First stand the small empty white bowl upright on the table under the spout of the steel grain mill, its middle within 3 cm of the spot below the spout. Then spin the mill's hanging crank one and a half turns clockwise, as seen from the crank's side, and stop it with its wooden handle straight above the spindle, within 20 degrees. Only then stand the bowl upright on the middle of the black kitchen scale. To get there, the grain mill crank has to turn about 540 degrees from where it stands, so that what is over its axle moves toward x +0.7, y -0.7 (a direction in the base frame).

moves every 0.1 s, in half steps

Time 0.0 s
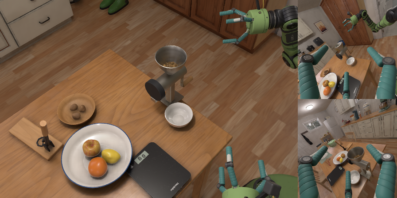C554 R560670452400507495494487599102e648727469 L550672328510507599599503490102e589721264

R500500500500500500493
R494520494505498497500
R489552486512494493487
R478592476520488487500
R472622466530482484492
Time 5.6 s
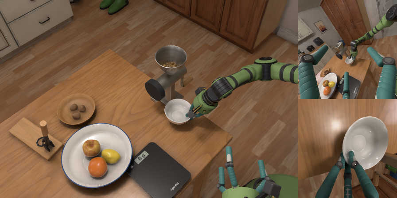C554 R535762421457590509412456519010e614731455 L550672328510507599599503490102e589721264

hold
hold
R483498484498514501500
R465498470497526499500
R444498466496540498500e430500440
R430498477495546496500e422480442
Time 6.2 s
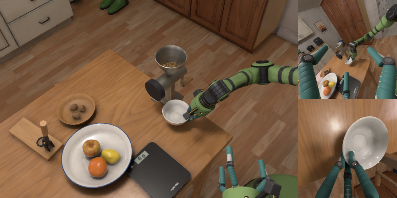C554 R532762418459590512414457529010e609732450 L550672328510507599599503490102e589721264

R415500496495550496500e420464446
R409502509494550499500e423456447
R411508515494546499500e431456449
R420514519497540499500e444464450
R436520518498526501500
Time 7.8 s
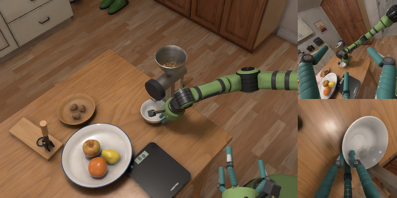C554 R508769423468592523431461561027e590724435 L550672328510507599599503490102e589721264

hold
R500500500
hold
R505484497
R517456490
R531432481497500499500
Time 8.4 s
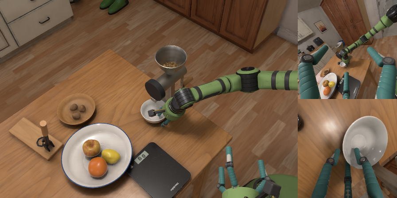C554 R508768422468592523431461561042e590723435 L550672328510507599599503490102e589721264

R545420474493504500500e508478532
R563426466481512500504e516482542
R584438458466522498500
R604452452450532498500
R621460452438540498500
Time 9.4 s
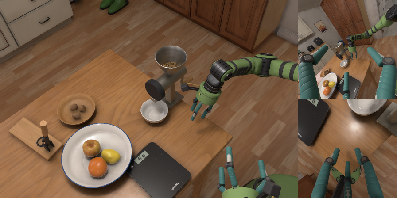C554 R541749416466592482464505593048e615727459 L550672328510507599599503490102e589721264

R545500639466578509500e642482575
R531504650475574509500e627476558
R519506657479568508500e611478542
R514508660482562509500e593488525
R511510662482560509500e576504509
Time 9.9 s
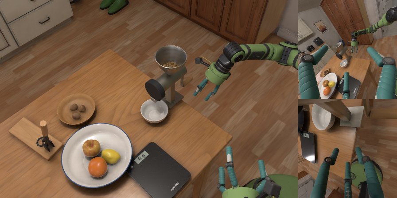C554 R548750444452586484510523597050e639724470 L550672328510507599599503490102e589721264

R509512659482562509504
R505516654481566507500
R497524633483562506500
R491532607487550506500
R486534569490534504500
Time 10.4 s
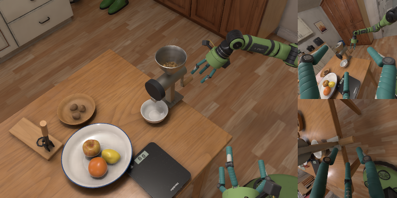C554 R549753471443582495545536582054e648727469 L550672328510507599599503490102e589721264

R489524540
hold
hold
hold
hold
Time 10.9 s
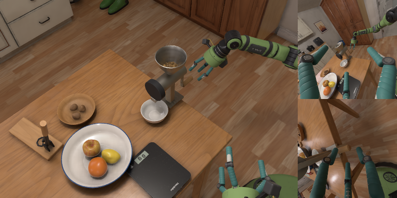C554 R547756476442582498551538577054e647729468 L550672328510507599599503490102e589721264

R484526501
R468552501500500500503
R449580501500500500503
R439590500500500500495
R435592498
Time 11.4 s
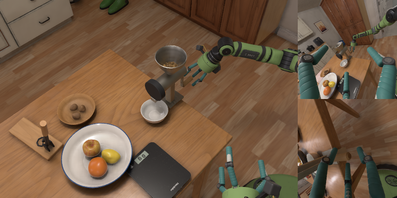C554 R540767477443582497551538577057e642731466 L550672328510507599599503490102e589721264

R437588497501500502493
R446576496
R457560498 L500500500
R473538498
hold
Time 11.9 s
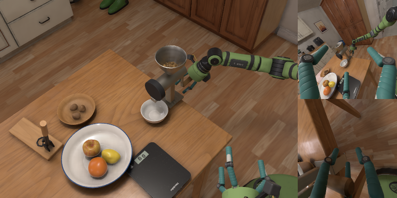C554 R531780476442581498551538577050e633736461 L550672328510507599599503490102e589721264

hold
R497502499500500500460
R500502500500500500460
R500500500500500500460
hold
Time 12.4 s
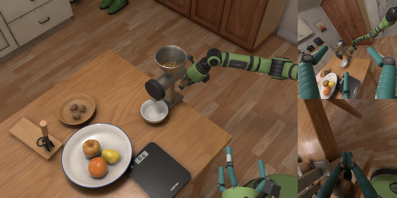C554 R531780476442581498551538577002e632736460 L550672328510507599599503490102e589721264

hold
hold
hold
R519502481494500494500
R541500460490500487500e528506504
R572488430482500483500
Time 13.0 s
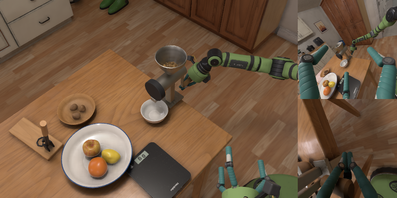C554 R533781475444583496552539576002e633736461 L550672328510507599599502490102e589721264

R597470405479500478500
R611436390476500477500
R612404389476498477500
R596372404480498479500
R576348425486498485500
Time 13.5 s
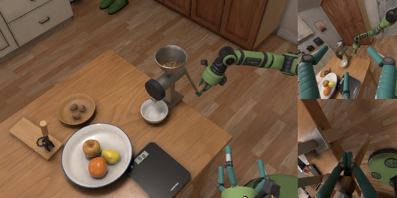C554 R549772458454588485557542571002e645734465 L550672328510507599599502490102e589721264

R547332455496498493500e490440534
R517318482504498502500e470428535
R483312518512500512500
R449314548517500520500
R415332580523500526500
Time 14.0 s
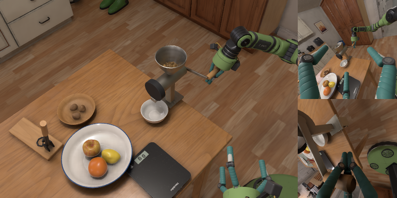C554 R556741451457589484557541571002e641721472 L550671328510507599599503490102e589721264

R390352608528502530500e434402519
R369386630532502532500e424432502
R353418647535502535500e418470485
R348456654537502538500e416498474
R349488652537502538500
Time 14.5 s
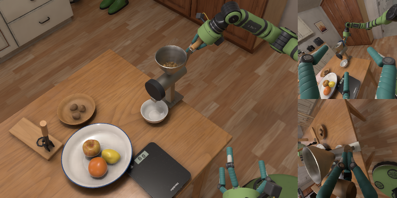C554 R533715473438578502548537580002e627709472 L550672327510507599599503490102e589721264

R362522639534502536500
R381548623531502531500
R404568599525502525500
R425578577520502518500
R446574554516502514500
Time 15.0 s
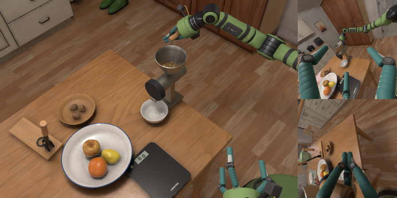C554 R513720494425565514542531585002e615712466 L550672327510507599599503490102e589721264

R464564534
R479546515506502506500
hold
hold
hold
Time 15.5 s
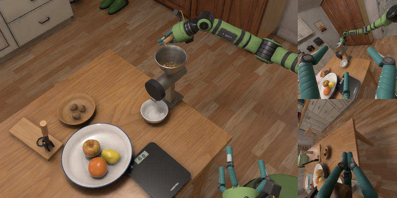C554 R507729500422560518541528587002e614714464 L550672328510507599599503490102e589721264

hold
hold
hold
R491524505503500501500
R484548512
R480588517
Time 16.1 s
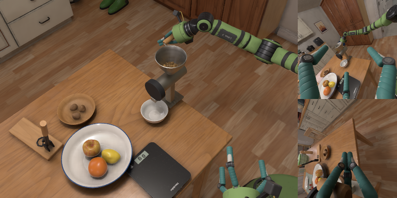C554 R507731501422560518541528587002e613715464 L550672328510507599599503490102e589721264

R481622514500502500500
R496652500495502496500
R515672479492500491500
R543676452486500485500
R570666427485498483500
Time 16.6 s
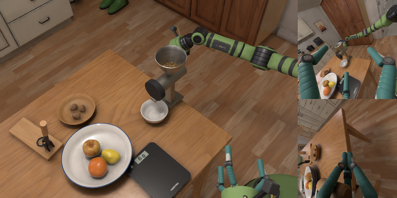C554 R506756501425565514543531585002e611721460 L549672328510507599599502490102e589721264

R596644401477500474500e588572509
R616620384472500470500
R631584373468500468500
R640550365466500464500
R642516361465500463500
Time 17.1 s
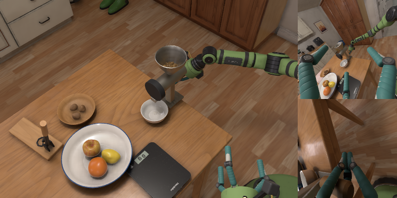C554 R526780481438579502550537579002e629732463 L549672328510507599599502490102e589721264

R641484362466498464500
R633448369468498468500
R620416379472498473500
R603386397477498479500e554432537
R582362416485498483500e536432532
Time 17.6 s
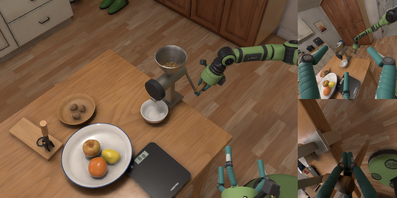C554 R550771458455588485558541570002e646723471 L550672328510507599599502490102e589721264

R554346443
R529332468499498498500
R497324499507498507500
R467318527515498517500
R437328558520500521500
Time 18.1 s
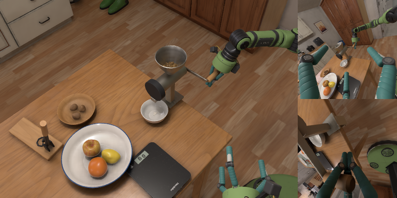C554 R557742451457589483558541571002e647710476 L550672328510507599599503490102e589721264

R409342584524502528500
R391370605528502530500e478292502
R385402618529502529500
R389434617527502528500
R400458604523500526500
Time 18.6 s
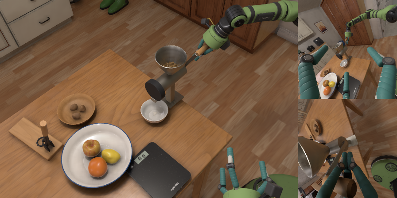C554 R540718467443582498551537578002e642677476 L550672327510507599599503490102e589721264

R420472584519500523500
R441482564516502518500
R462490542
hold
hold
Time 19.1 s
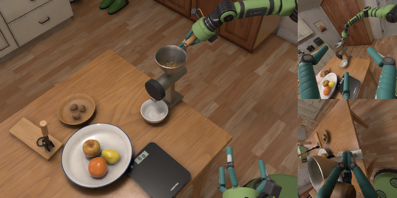C554 R530715477435576505547535581002e636671474 L550672327510507599599503490102e589721264

R495496510501500502500
hold
hold
R498498508500500500540
R498498508500500500540
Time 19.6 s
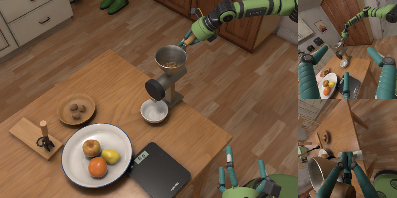C554 R529714478434575506547535581012e636671474 L550672328510507599599503490102e589721264

R497498507500500500540
R500500504500500500532
hold
hold
R503496501
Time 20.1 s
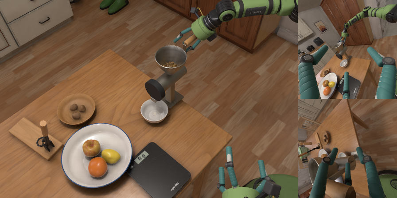C554 R529714479434575506547535581055e636671474 L550672328510507599599503490102e589721264

R521476499
R540452496
R560430494
R571418494
R576416493
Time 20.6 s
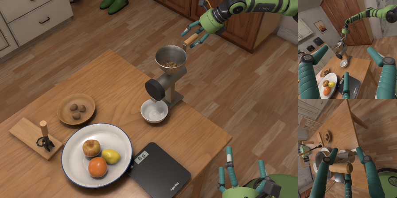C554 R537704478434575506547535581055e643675476 L550672328510507599599503490102e589721264

R576416491
R577424483502498499500
R575438473502492499503e482598504
R563472457507474503500e465622496
R548510440510454505494
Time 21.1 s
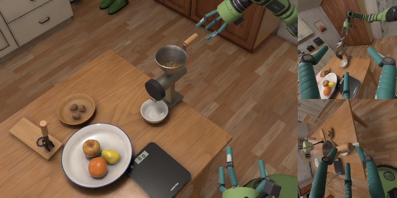C554 R550692474433574504544535583058e643693478 L550672328510507599599503490102e589721264

R532554422514436508500
R526584409516424511493
R520602396516418511500
R519608390517414513500
R515608390517414513500
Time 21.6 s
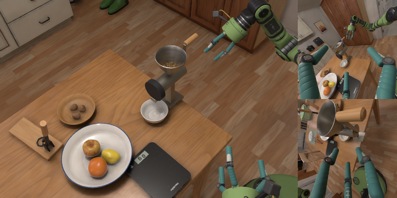C554 R555708455433570476492526596051e638719472 L550672328510507599599503490102e589721264

R508604394517412513500
R499596400516412514503
R489590406517414513496e484540474
R473586411527428509500e472518485
R460582416541444505493e455498492
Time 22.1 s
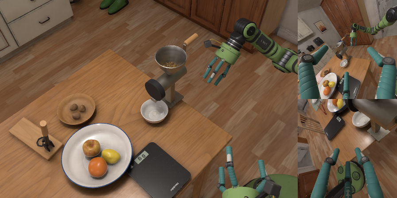C554 R554724438447570452444514582047e637731466 L550672328510507599599503490102e589721264

R441578423555464501500e437478497
R428572432566476500500e413472488
R409562443571486501500e391474471
R395554452574490502497e373480449
R389548460575492501500e369484432
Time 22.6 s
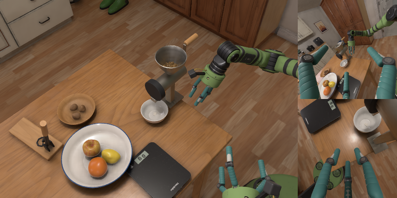C554 R540738425455585474430484569043e621727462 L550672328510507599599503490102e589721264

R389544465575492501500e375486422
R394544473574492502500e390486420
R404546481569492502500e407482426
R419550494561492504500e433484440
R436550502551494504503e453484458
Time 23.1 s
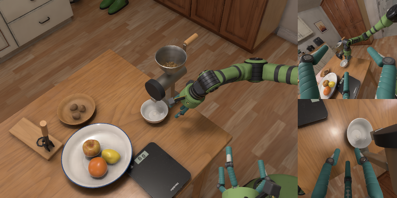C554 R520749420456588516425454548044e600724448 L550672328510507599599503490102e589721264

R458538507535496504500
R476520507520498502495
R491508505508500502500
R497500502
hold
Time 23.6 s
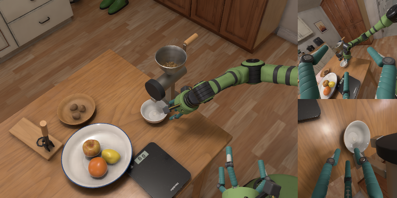C554 R516753421455586525425448541041e596723445 L550672328510507599599503490102e589721264

hold
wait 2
R490522506497500495500
R481542512494500490500
R474558516493500488500
R472560515492500491500
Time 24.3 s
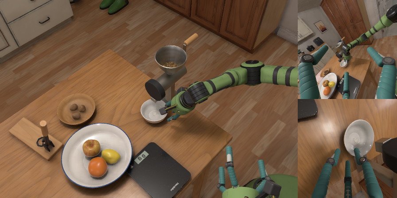C554 R513758422459588523423453542041e596723444 L550672328510507599599503490102e589721264

R475556513494500494500
R478552514
R481548512499500498500
R483540510
R488528507
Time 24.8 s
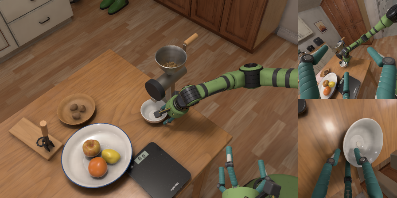C554 R509767424461590521422455543041e595725441 L550672328510507599599503490102e589721264

hold
hold
R500502500500500500460
R499500498500500500460
R499500498500500500460
